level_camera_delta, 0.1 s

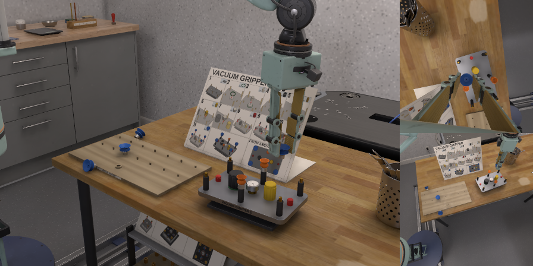R 213 461 1069, -3 100 1, -87 -2 -49, 37. Base. Camera 650, 0 37 93, 100 0 0

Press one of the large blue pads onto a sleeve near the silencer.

R537515487499501497491 B500500500
